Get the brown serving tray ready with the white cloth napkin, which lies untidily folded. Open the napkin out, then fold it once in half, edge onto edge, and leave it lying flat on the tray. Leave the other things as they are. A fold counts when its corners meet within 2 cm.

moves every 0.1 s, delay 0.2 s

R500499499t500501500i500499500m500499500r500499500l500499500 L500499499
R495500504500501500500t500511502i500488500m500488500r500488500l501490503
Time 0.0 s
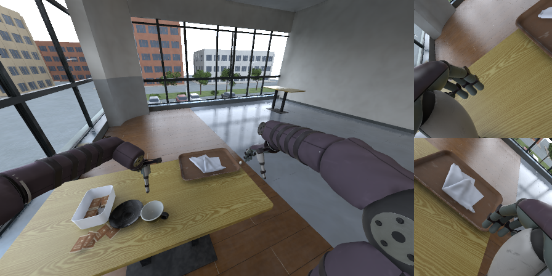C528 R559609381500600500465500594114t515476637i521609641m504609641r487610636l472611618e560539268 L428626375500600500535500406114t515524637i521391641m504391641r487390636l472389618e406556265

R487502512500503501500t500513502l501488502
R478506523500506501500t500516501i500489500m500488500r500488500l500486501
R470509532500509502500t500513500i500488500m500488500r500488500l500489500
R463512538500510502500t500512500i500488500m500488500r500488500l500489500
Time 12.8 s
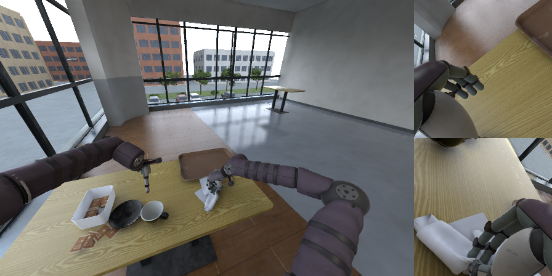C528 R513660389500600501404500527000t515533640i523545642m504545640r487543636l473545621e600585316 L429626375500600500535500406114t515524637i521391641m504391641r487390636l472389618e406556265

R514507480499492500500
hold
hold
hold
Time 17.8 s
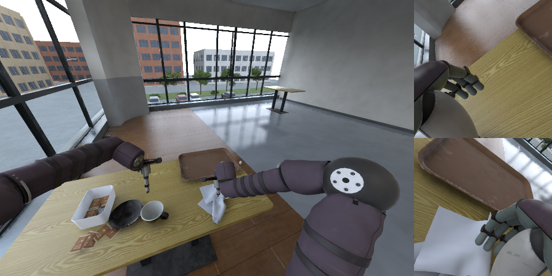C528 R515652385500600499496501600045t515512640i521572641m504571640r487572636l472575621e572549297 L429626375500600500535500406114t515524637i521391641m504391641r487390636l472389618e406556265

R494500506500525500500
R494500507500525499500
R494500507500525499500
R494500508500525499500
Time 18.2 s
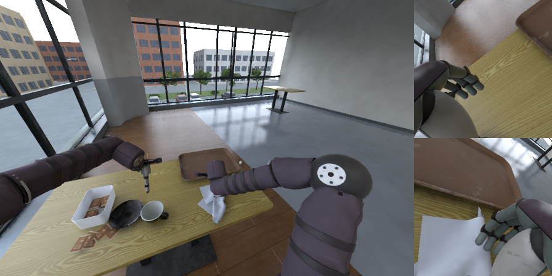C528 R513652388500600499525501597045t515512640i521572641m504571640r487572636l472575621e571553305 L429626375500600500535500406114t515524637i521391641m504391641r487390636l472389618e406556265

R493500508501524499500
R493501507500524499500
R493501507500524500500
R493501508500525500500e484518527
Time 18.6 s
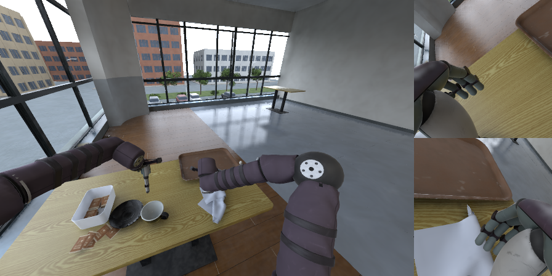C528 R511652391500600499552501586045t515512640i521572641m504571640r487572636l472575621e567557313 L429626375500600500535500406114t515524637i521391641m504391641r487390636l472389618e406556265

R493500509500525499500e483518527
R493501509500525499500e481519526
R493501509500525499500e480518525
R492501509500524499500
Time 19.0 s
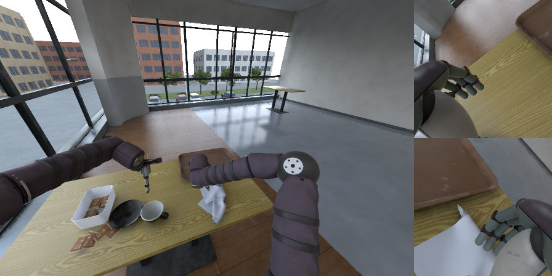C528 R509653393500600499571501570045t515512640i521572641m504571640r487572636l472575621e562562322 L429626375500600500535500406114t515524637i521391641m504391641r487390636l472389618e407556265

R492501509500524499500
R492501509501524500500
R493501509501524500500
R493501509500523500500
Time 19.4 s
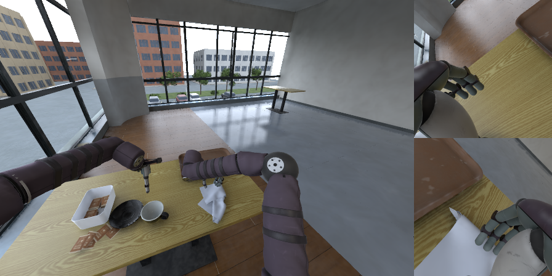C528 R506653397500600499590500544045t515512640i521572641m504571640r487572636l472575621e555568329 L429626375500600500535500406114t515524637i521391641m504391641r487390636l472389618e407556265

R493501507500520500500
R494501506500516499500
R497501504500511499500
R498500502
